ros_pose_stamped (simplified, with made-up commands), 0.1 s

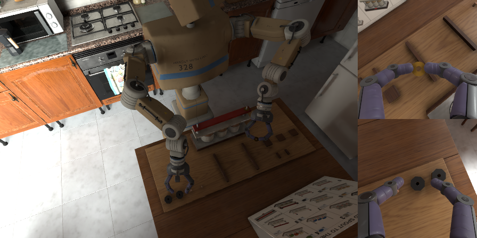R 618 -304 88, 49 -20 -85, -38 -92 0, 45, tips 0 -31 146, 0 31 146. L 547 106 125, 53 -36 -77, -56 -83 0, 16, tips 0 18 130, 0 -14 131. Base. Camera 860 -330 963, -55 14 -82, 35 94 -7
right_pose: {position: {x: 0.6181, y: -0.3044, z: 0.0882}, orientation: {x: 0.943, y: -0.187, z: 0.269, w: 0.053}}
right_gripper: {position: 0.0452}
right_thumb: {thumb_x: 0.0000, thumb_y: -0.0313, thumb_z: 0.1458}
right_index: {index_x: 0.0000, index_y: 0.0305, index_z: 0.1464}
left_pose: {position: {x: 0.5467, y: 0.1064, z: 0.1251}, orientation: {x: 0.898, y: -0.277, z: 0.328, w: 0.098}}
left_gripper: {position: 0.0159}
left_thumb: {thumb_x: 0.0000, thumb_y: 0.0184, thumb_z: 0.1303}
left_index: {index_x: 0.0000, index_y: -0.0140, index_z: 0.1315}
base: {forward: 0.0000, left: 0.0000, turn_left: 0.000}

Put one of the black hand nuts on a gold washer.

right_pose: {position: {x: 0.6182, y: -0.3042, z: 0.0882}, orientation: {x: 0.943, y: -0.187, z: 0.269, w: 0.052}}
right_gripper: {position: 0.0453}
right_thumb: {thumb_x: 0.0000, thumb_y: -0.0319, thumb_z: 0.1458}
right_index: {index_x: 0.0000, index_y: 0.0303, index_z: 0.1464}
left_pose: {position: {x: 0.5206, y: 0.0665, z: 0.1476}, orientation: {x: 0.880, y: -0.331, z: 0.321, w: 0.118}}
left_gripper: {position: 0.0009}
left_thumb: {thumb_x: 0.0000, thumb_y: 0.0147, thumb_z: 0.1282}
left_index: {index_x: 0.0000, index_y: -0.0071, index_z: 0.1282}
base: {forward: 0.0000, left: 0.0001, turn_left: 0.000}
